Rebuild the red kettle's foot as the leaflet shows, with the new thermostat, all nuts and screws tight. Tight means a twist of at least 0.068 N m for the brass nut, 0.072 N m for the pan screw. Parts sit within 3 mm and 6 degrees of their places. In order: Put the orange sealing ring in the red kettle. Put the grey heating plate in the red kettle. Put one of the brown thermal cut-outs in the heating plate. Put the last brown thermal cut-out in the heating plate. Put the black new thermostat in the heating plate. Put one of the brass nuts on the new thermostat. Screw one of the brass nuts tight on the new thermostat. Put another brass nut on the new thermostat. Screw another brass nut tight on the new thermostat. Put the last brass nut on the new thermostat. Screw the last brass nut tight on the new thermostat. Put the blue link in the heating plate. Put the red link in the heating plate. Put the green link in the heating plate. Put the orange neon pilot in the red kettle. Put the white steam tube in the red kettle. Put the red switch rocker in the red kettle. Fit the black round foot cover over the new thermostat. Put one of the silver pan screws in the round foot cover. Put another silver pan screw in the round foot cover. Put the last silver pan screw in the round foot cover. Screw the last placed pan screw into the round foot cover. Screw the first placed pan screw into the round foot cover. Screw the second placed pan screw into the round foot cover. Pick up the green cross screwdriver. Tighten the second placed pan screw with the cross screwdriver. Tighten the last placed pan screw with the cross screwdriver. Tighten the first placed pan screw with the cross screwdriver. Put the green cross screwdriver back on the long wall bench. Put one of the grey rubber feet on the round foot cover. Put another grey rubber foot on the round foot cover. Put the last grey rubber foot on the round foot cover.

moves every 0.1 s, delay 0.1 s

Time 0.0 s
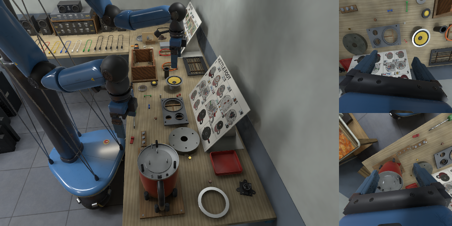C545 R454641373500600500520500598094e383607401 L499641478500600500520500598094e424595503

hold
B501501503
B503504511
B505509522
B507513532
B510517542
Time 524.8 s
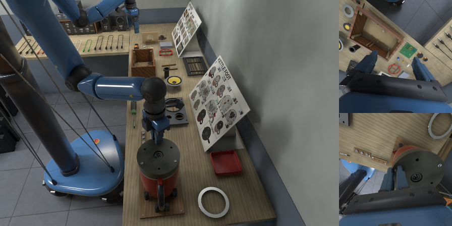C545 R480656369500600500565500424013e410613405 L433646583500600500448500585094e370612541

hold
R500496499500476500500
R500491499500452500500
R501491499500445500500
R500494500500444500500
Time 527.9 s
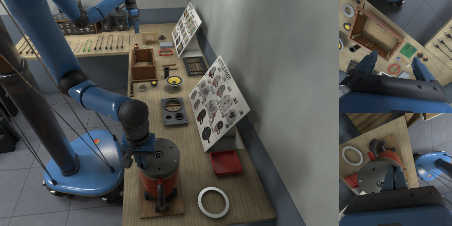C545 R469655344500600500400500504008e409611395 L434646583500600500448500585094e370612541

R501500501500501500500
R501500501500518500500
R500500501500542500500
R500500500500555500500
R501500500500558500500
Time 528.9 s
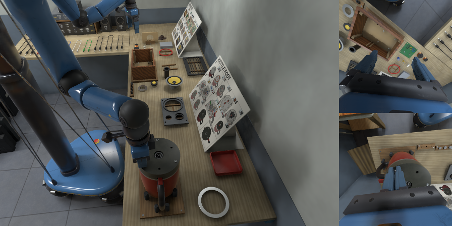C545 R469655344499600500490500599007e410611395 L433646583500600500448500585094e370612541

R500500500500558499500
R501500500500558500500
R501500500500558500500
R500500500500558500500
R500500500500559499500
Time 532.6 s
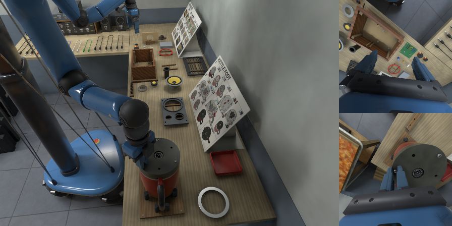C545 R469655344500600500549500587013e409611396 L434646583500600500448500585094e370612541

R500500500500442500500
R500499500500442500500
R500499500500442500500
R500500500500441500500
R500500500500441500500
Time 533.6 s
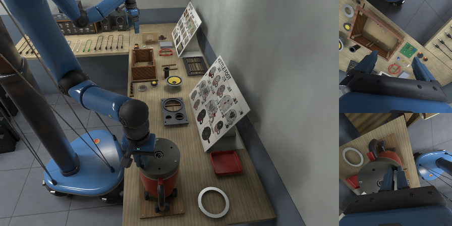C545 R469655344500600500400500505013e409611396 L434646583500600500448500585094e370612541

hold
hold
R500500500500507500500
R500500500500530500500
R500500500500550500500
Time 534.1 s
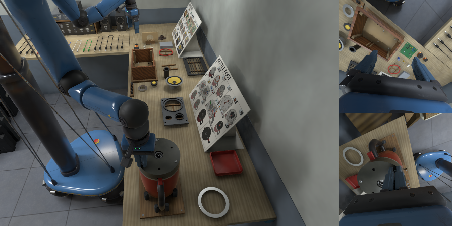C545 R469655344500600500400500508007e409611396 L433646583500600500448500585094e370612541

R500500500500557500500
R500500500500558500500
R500500500500558500500
R500500500500558500500
R500500500500558500500
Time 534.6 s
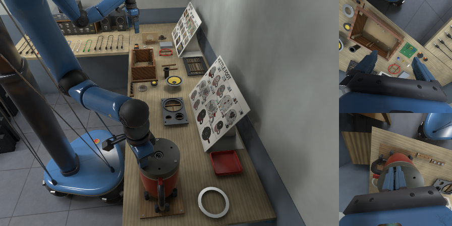C545 R469655344500600499457500590007e409611396 L433646583500600500448500585094e370612541

R500500500500558499500
R500500501500559499500
R500500501500558500500
R500501501501558500500
R500501500501558499500
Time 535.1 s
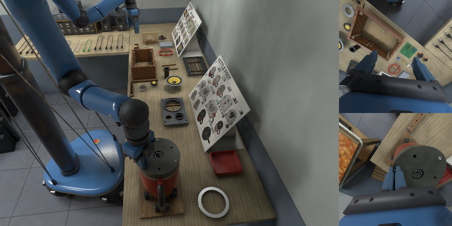C545 R469655344500600499563501578007e409611396 L433646583500600500448500585094e370612541

R500501500500558500500
R500501500500558500500
R500501501500558500500
R500501501500558500500
R500501501500558499500
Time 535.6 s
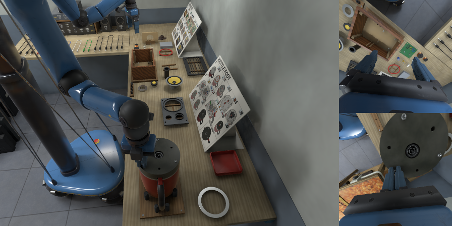C545 R469655344500600500598500478007e410611395 L433646583500600500448500585094e370612541

R500501500500558499500
R501501500500559500500
R501501500500559500500
R501501500500558500500
R501501500500550499500
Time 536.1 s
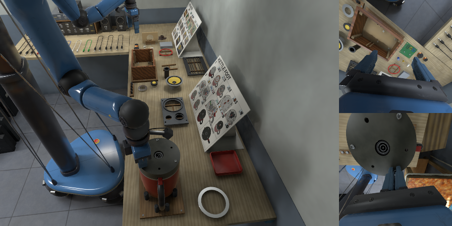C545 R469655344500600500522500402007e410611395 L433646583500600500448500585094e370612541

R501501500500528499500
R501501500500509500500
hold
hold
R501501500500499500514
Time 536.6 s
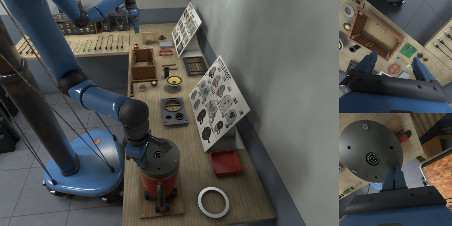C545 R469655344500600500475500403007e409611396 L433646583500600500448500585094e370612541

R501501500500499500506
hold
hold
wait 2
R500499500500493499500
R499499500500471499500
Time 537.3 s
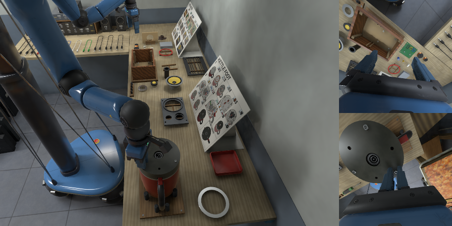C545 R469656344499600500475500403013e410611396 L434646583500600500448500585094e370612541

R499499500500450500500
R500500500500443500500
R500500500500442500500
R500500500500442500500
R500500500500442500500
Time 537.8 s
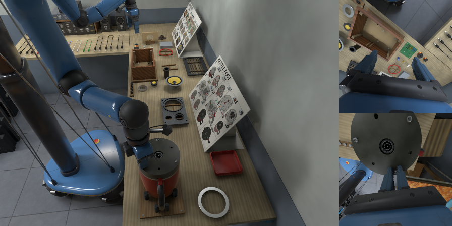C545 R469656344500600500557500418013e409611396 L433646583500600500448500585094e370612541

R500499500500442500500
R500499500500442500500
R499500500500441500500
R499500500500441500500
R500500499499442500500
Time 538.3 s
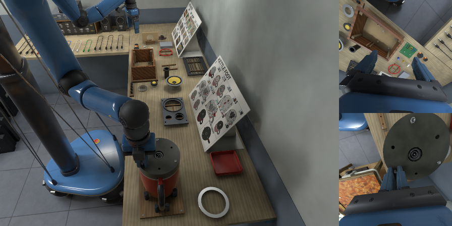C545 R469656344500600500599500516013e409611396 L433646583500600500448500585094e370612541

R500500500499442500500
R500500500500442500500
R500499500500442501500
R500499500500442501500
R500500500500442500500
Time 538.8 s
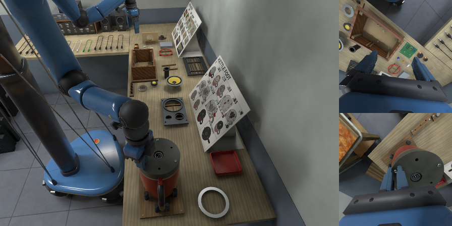C545 R469656344500600500529500596013e409611396 L433646583500600500448500585094e370612541

R500500500500441500500
R500500500500442500500
R500499500500442500500
R499499500500442500500
R500500500500442500500
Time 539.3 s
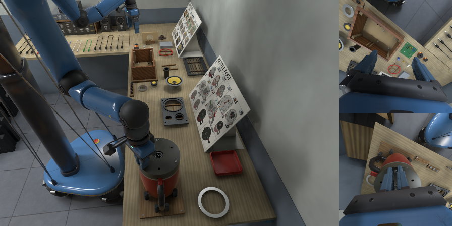C545 R469656344500600500426500568013e409611396 L433646583500600500448500585094e370612541

R500500500500449500487
R500500500500471500500
hold
R500500500500499500500
hold
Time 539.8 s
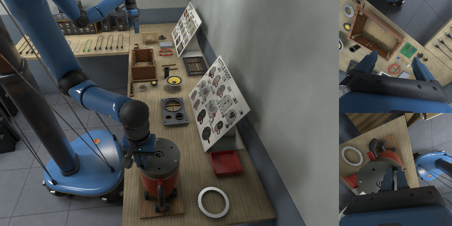C545 R469656344500600500400500504013e409611395 L434646583500600500448500585094e370612541

R500499500
R500499500500508500500
R500499500500530500500
R500499500500549500500
R500499500500557500500
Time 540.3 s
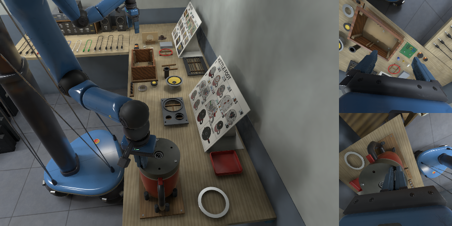C545 R469656344500600500403500524008e409611395 L434646583500600500448500585094e370612541

R500499500500558500500
R500499500500558500500
R500499500500558500500
R500499500500558500500
R500500500500558500500
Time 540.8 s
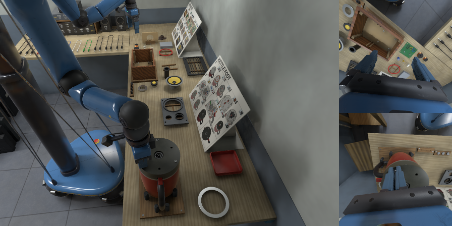C545 R469656344500600500478500598008e409611395 L434646583500600500448500585094e370612541

R500500500500559500500
R500500500500558500500
R500500500500558500500
R500500500500559500500
R500500501500558500500
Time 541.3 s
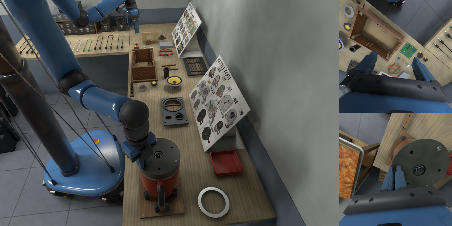C545 R469656344500600500578500562008e409611395 L433646583500600500448500585094e370612541

R500500501500558500500
R500500500500558500500
R500500500500558500500
R500500500500558500500
R500500500500558500500
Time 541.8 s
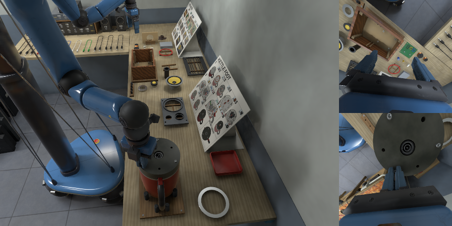C545 R469656344500600500590500457008e409611396 L433646583500600500448500585094e370612541

R500500500500558500500
R500500500500559500500
R500500500500558500500
R500500500500551500500
R500500500500529500500
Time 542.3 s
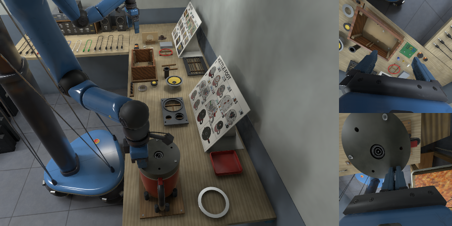C545 R469656344500600500501500400008e409611395 L433646583500600500448500585094e370612541

hold
hold
R500500500499500500515
R500500500499500500506
R500500500500500500500
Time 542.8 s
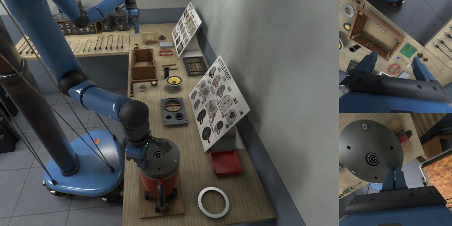C545 R469656344500600500475500403008e409611396 L433646583500600500448500585094e370612541

hold
hold
hold
R500500500500499500500
R500500500500482500500
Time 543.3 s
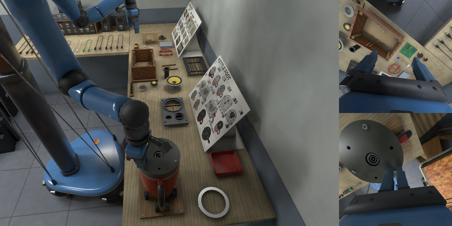C545 R469656344500600500475500403014e409611396 L433646583500600500448500585094e370612541

R500500500500458500500
R500500500500446500500
R500500500500443500500
R500500500500442500500
R499500500500441500500
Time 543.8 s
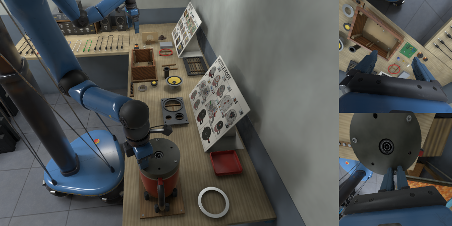C545 R469656344500600500557500418014e409611396 L434646583500600500448500585094e370612541

R499500500500442500500
R500500500500442500500
R500500500500441501500
R500500500500441501500
R500500500500442500500
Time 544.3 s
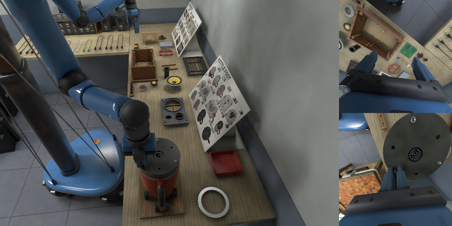C545 R469656344500600500599500516014e409611396 L433646583500600500448500585094e370612541

R500500500500442500500
R499500500500442500500
R499500500500442500500
R500500500500442500500
R500500500500442500500
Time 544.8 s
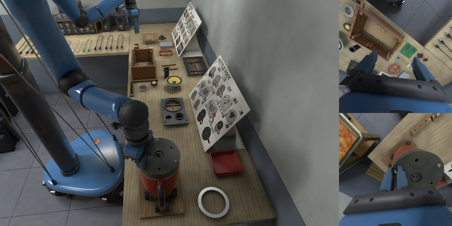C545 R469656344500600500529500596014e409611396 L433646583500600500448500585094e370612541

R500500499500442500500
R500500499500442500500
R500500500500442500500
R500500500499441500500
R500500500499441500500
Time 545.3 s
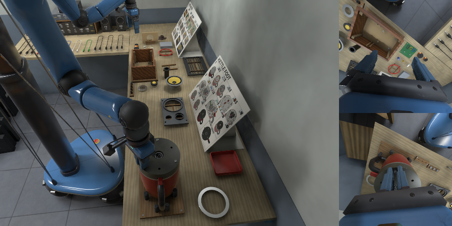C545 R469656344500600500427500568014e409611395 L433646583500600500448500585094e370612541

R500500500500442500486
R500500500500460500500
R500500500500483500500
hold
hold
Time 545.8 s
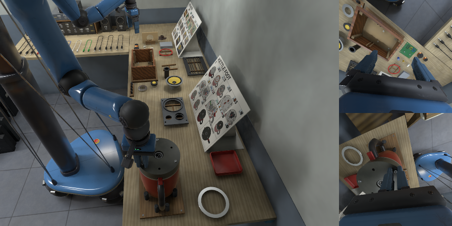C545 R469656344500600500400500504010e409611396 L433646583500600500448500585094e370612541

hold
R500500500500501500500
R500500500500518500500
R500500500500542500500
R500500500500555500500
R500500500500558500500
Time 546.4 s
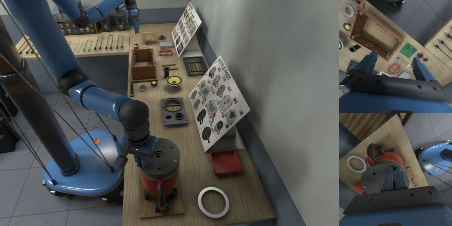C545 R469656344500600500406500534008e409611396 L433646583500600500448500585094e370612541

R500500500500558500500
R500500500500558500500
R500500500500559500500
R500500500500559500500
R500500500500558500500
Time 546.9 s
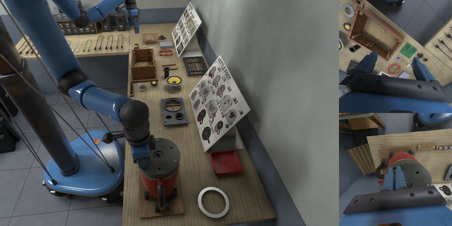C545 R469656344500600500489500599008e409611396 L433646583500600500448500585094e370612541

R500500500500558500500
R500500500500559500500
R500500500500559500500
R500500500500558500500
R500500500500558500500
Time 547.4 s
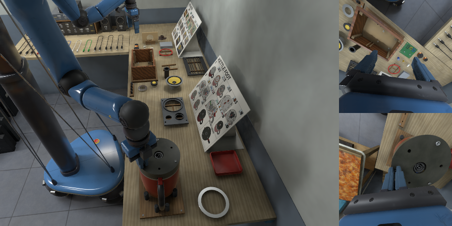C545 R469656344500600500585500553008e409611396 L433646583500600500448500585094e370612541

R500500500500558500500
R500500500500559500500
R500500500500559500500
R500501500500559500500
R500501500500558500500
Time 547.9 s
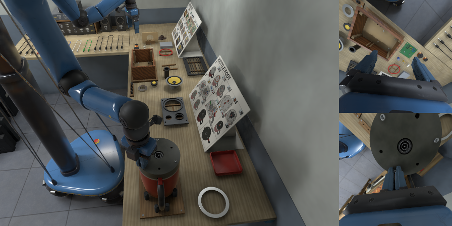C545 R469656344500600500585500447008e409611395 L433646583500600500448500585094e370612541

R501501500500558500500
R501501500500559500500
R500501500500558500500
R500501500500540500500
R500501500500517500500
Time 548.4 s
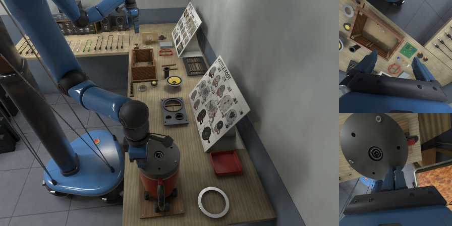C545 R469656344500600500490500401008e409611396 L433646583500600500448500585094e370612541

hold
hold
R500501500500499500515
R500501500500499500506
hold
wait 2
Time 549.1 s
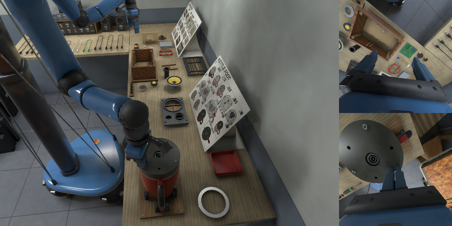C545 R469656344500600500475500403008e409611396 L433646583500600500448500585094e370612541

hold
R500501500500499500500
R500501500500482500500
R500501500500458500500
R500501500500445500500
R500501500500441500500
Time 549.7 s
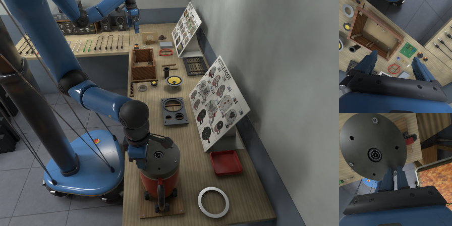C545 R469656344500600500505500400014e409611396 L433646583500600500448500585094e370612541

R500501500500442500500
R500501500500442500500
R500501499500442500500
R500501499500443500486
R500501499500460500500
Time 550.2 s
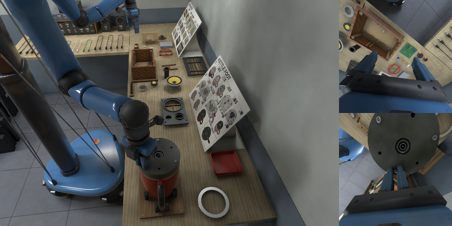C545 R469656344500600500592500460014e409611396 L433646583500600500448500585094e370612541

R500501500500483500500
hold
hold
hold
R500501500500501500500
R500501500500518500500
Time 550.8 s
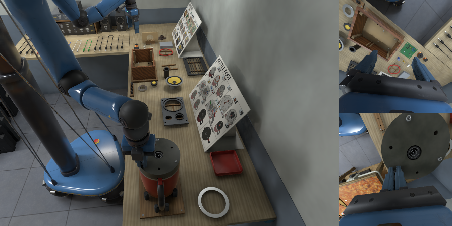C545 R469656344500600500600500496008e409611396 L433646583500600500448500585094e370612541

R500501500500542500500
R500501500500555500500
R500501500500559500500
R500501500500559500500
R500501500500559500500
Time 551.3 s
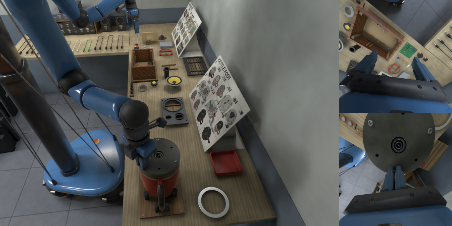C545 R469656344500600500571500430008e409611396 L433646583500600500448500585094e370612541

R500501500500559500500
R500501500500558500514
R500501500500541500505
R500501500500517500500
R501501500500504500500
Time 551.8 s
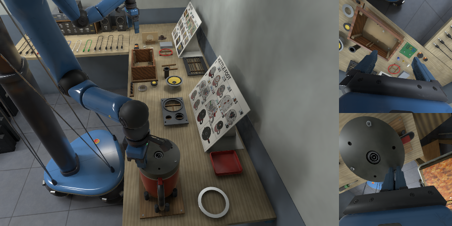C545 R469656344500600500479500402008e409611396 L433646583500600500448500585094e370612541

R501501500500500500500
R501501500500484500500
R500501500500463500500
R500501500500451500500
R500501500500450500500
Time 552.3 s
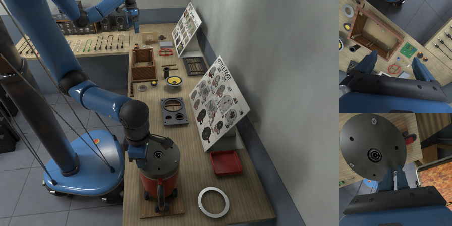C545 R469656344500600500502500400013e409611396 L433646583500600500448500585094e370612541

R500501499500465500500
R500501499500485500500
hold
hold
R500501499500501500487
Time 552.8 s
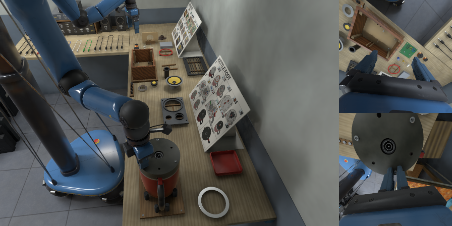C545 R469656344500600500551500414013e409611396 L433646583500600500448500585094e370612541

hold
hold
hold
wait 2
R500501500500507500500
R500501500500526500500
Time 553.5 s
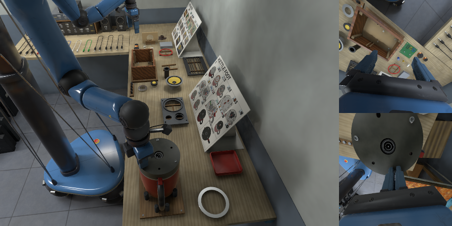C545 R469656344500600500550500413008e409611396 L433646583500600500448500585094e370612541

R500501500500544500500
R500501500500552500500
R500501500500546500514
R500501500500526500505
hold
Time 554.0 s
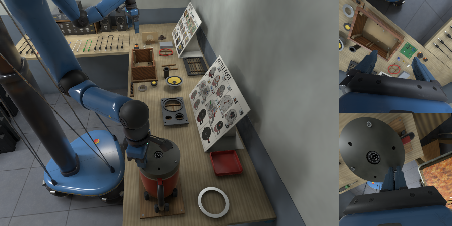C545 R469656344500600500478500402008e409611396 L433646583500600500448500585094e370612541

R500501500500502500500
hold
hold
R501501500500493500500
R501501500500474500500
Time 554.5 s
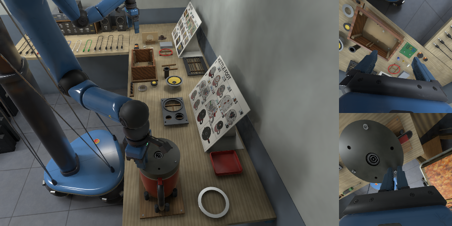C545 R469656344500600500476500403013e409611396 L433646583500600500448500585094e370612541

R500501500500457500500
R500501500500450500500
R500501500500455500500
R500501500500475500500
R499501500500492500500
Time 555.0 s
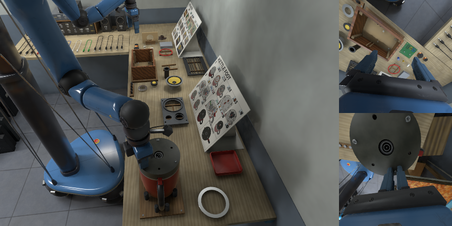C545 R469656344500600500549500413013e410611396 L433646583500600500448500585094e370612541

hold
hold
R499492500
R499484500
R500487499
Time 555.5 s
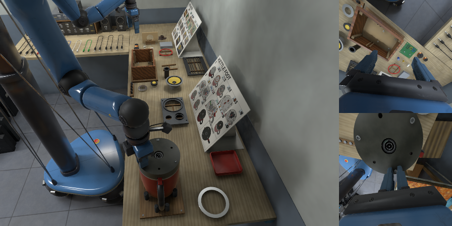C545 R469654344500600500551500414013e409611396 L434646583500600500448500585094e370612541

hold
hold
hold
R507496510500482500528
R512493521500464500500
R512495527500458500500
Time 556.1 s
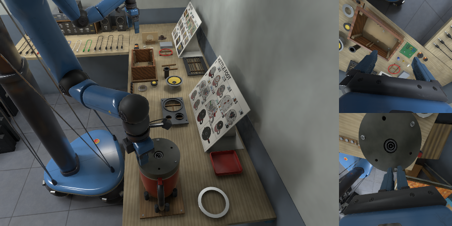C545 R470651346500600500561500420013e410611396 L433646583500600500448500585094e370612541

R510498530500457500500
R507499534500458500500
R504500537500458500500
R499504540500459500500
R495508543501460500500
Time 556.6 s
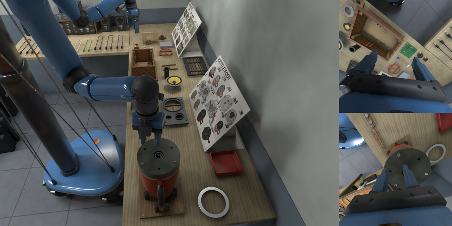C545 R475649363500600499599500490041e409613403 L434646583500600500448500585094e370612541

R492513545501460500500
R491518547500459500500
R490519547500459500500
R489519547500459500500
R489519546501460500500
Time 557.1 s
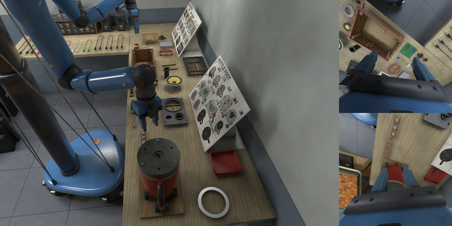C545 R471657389500600499577500563041e397618415 L433646583500600500448500585094e370612541

R488519546501460501500
R487519546500460500500
R485519547500460500500
R484519546501461500500
R484519545501461500500
